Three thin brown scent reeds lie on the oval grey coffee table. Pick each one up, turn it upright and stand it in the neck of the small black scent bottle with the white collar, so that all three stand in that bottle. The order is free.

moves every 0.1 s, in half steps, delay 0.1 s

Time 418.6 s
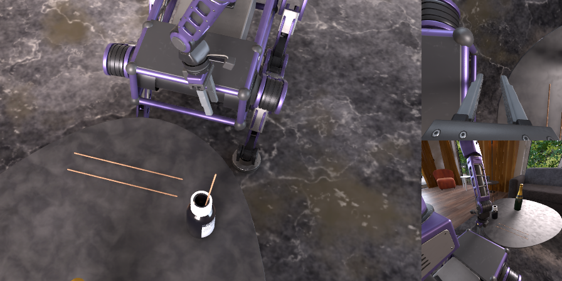C559 R513876504525596487470495405034e520731498

hold
hold
hold
hold
hold
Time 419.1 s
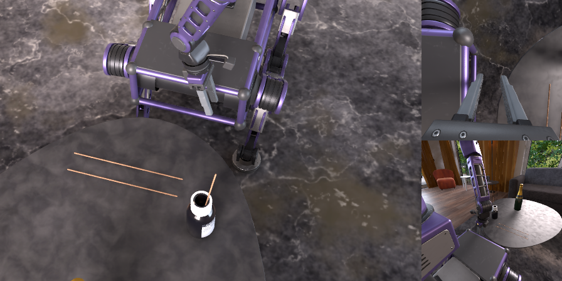C559 R513876504525596487470495405034e520731498

hold
hold
hold
hold
hold
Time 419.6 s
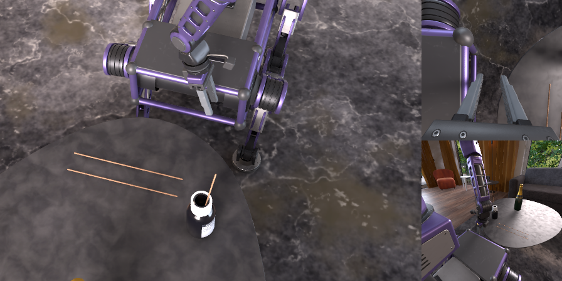C559 R513876504525596487470495405034e520731498

hold
hold
hold
hold
hold
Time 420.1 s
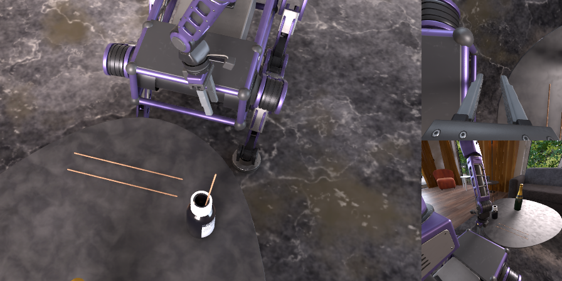C559 R513876504525596487470495405034e520731498

hold
hold
hold
hold
hold
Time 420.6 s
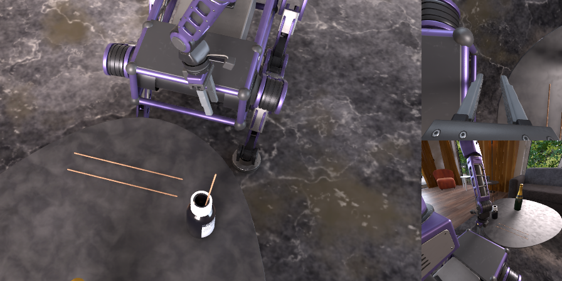C559 R513876504525596487470495405034e520731498

hold
hold
hold
hold
hold
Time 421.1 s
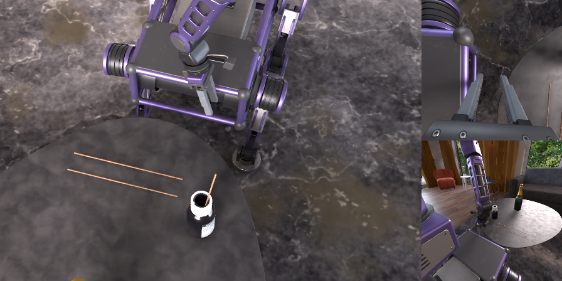C559 R513876504525596487470495405034e520731498

hold
hold
hold
hold
hold
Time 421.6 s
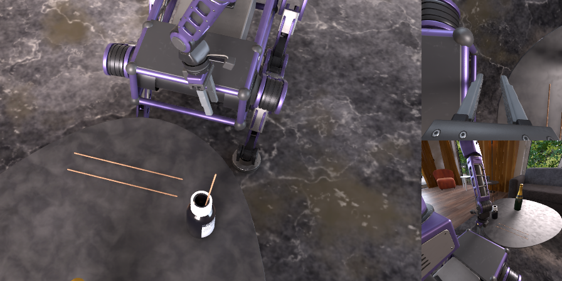C559 R513876504525596487470495405034e520731498

R493500488501500502500
R482502473503498503500
R470502455502498506500
R458500438505498509500
R450498425505498509500
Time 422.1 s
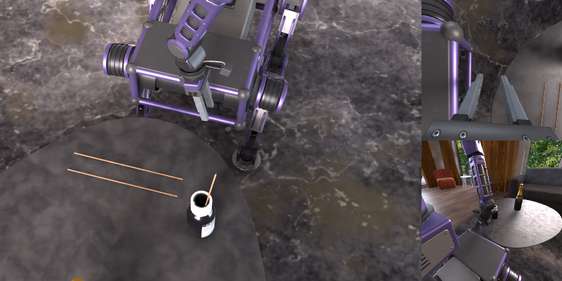C559 R509877498523597489471496404034e517730498

R443494417503498510500e470494502
R441492414505498512500e494504500
R442492413506498510500e517520496
R443496414506498510500e533538493
R445502416505498512500e533550493
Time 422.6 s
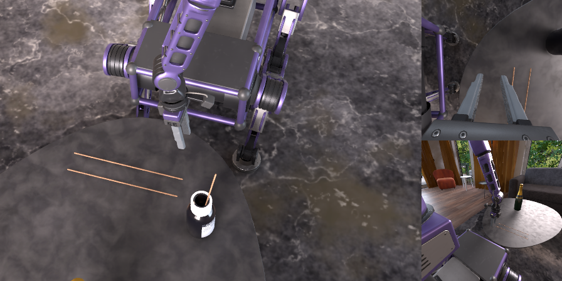C559 R494875475514599494473498404034e513730498

R443514417505498512500e523568493
R446526420506498513500
R458548438506498513500
R471566459503498510500
R485570479501498507500
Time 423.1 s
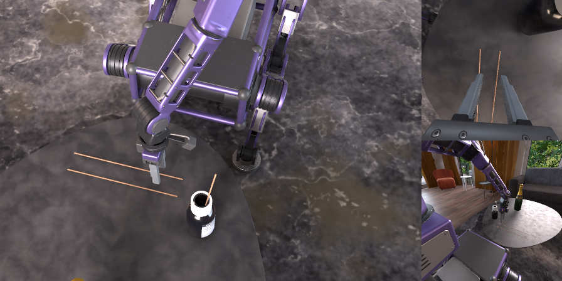C559 R480881454503600500476501403034e518751496

R495560494
R500544500
R500530500
R500514500
hold
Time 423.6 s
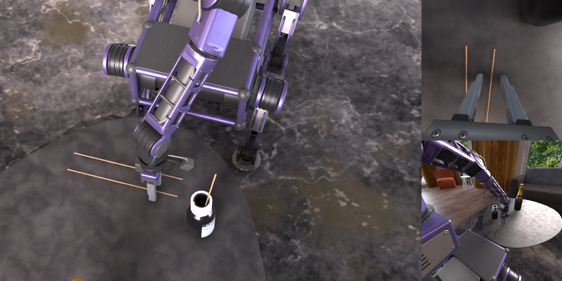C559 R478895452500600501477501403034e515766498

R500506500
hold
hold
R500506500498500501466
hold
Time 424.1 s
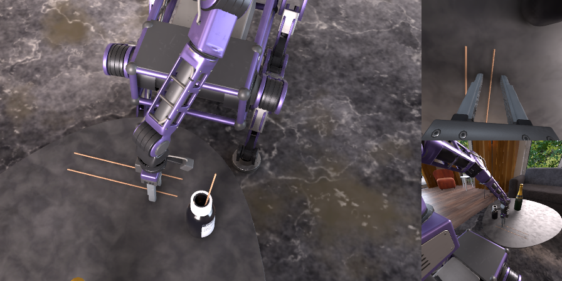C559 R478895452500600501477501403034e515766498

hold
hold
hold
R500494500
R500480500499500498500
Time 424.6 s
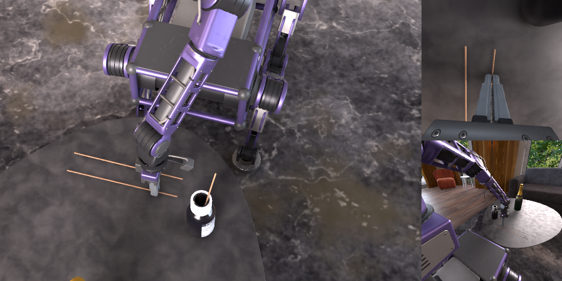C559 R478895452500600501477501403002e515766498

R503456497496502493500
R507438496493502485500e488430492
R513426494489502478500
R516424494488504473500
R515436496490504479500
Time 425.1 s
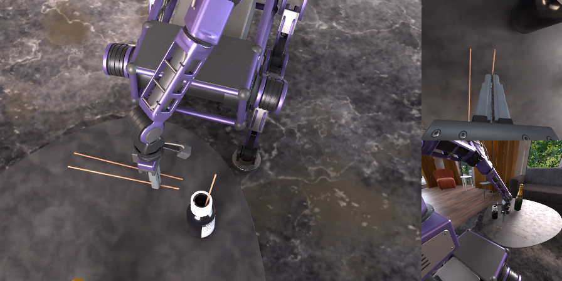C559 R479883451509599495476497403002e512752496

R510456497495500488500
R507476496
hold
hold
hold
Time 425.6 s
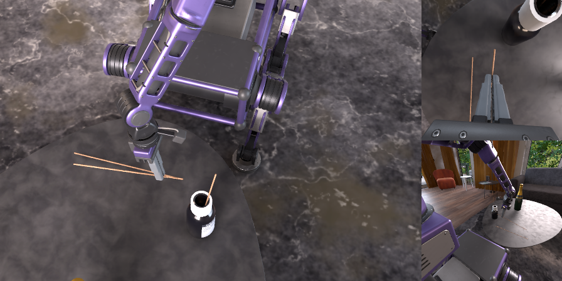C559 R482872450520598490474495404002e507741497

hold
R502486499496502495500
R506468498494502490500
R507446496491502484500
R513428494488502476500e466444513
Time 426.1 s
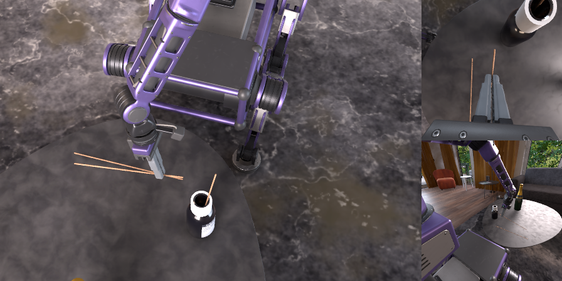C559 R482869449523597488473494404002e505737497

R516412494486504470500
R519406495486504468500
R516402494484502466500
R516406494483502467500
R519408495483504467500e464454525
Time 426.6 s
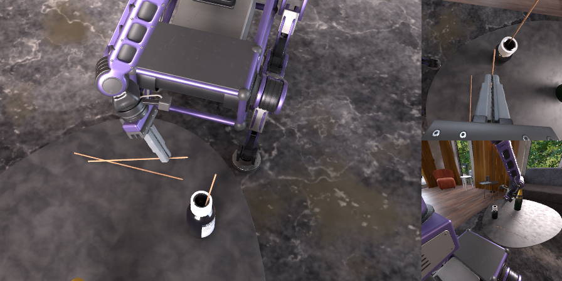C559 R487845448546585474468489406002e494720502

R520408493483504467500
R522412492483504467500
R522416492484504466500
R524422491484502466500
R525426489483502467500
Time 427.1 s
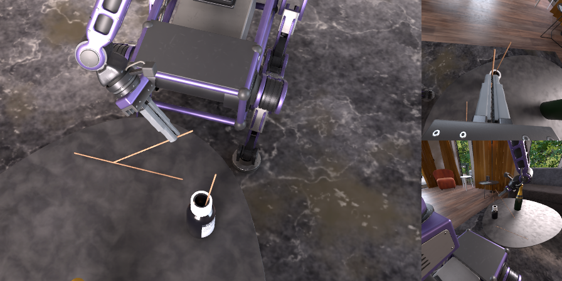C559 R492820446567562460460486410002e484709510

R525432487483504467500
R530438486483504467500
R533448483483504467500e484510503
R534454482483504467500
R536464480484504469500
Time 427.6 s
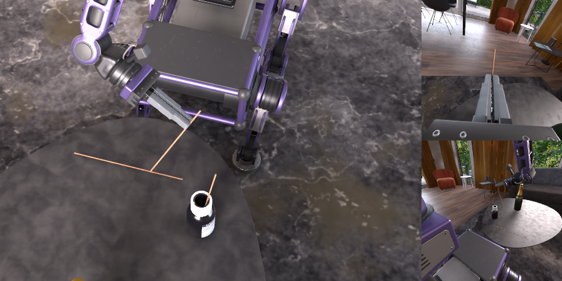C559 R500802442580532450452485414002e478708513

R536470480484504472500
R534480482487502475500
R527490482489502478500
R521496485491502484500
R514498491495502491500
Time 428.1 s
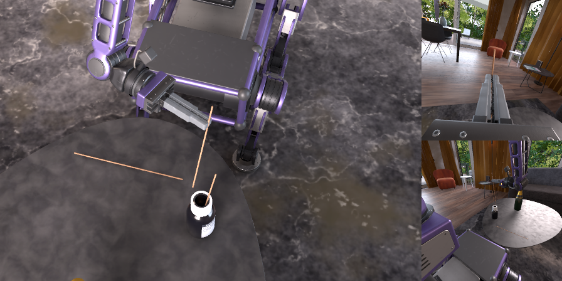C559 R509795436583504445446487417002e474716511

R506500498497502497500
R503500500
hold
hold
hold
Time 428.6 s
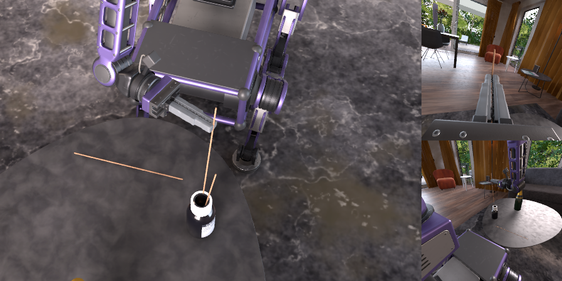C559 R511795435583499444444487418002e474718511

R499512498
R499526498
R497536497
R499542496
R499556496501500502500
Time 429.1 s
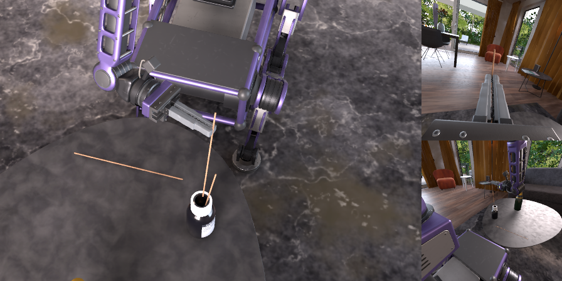C559 R511800435583499444444487418002e473722509

R499566496
R498574494501500502500e503566485
R496576493
R498578491501502502500
R495576491
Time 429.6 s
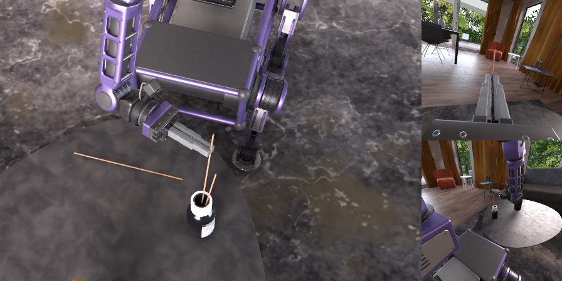C559 R510818434583500444445487417002e472739506

R494568492
R495558494
R496544495
R497528497
R499512498
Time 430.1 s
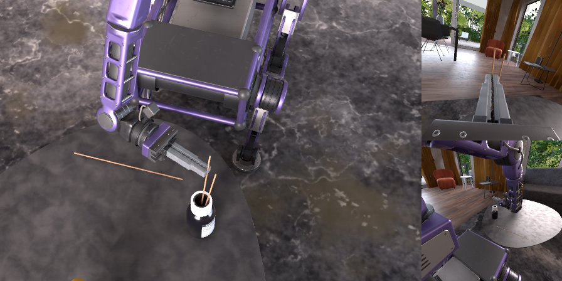C559 R509835432583500444444488418002e472756506

hold
R500504500
hold
hold
R500504500501498502532
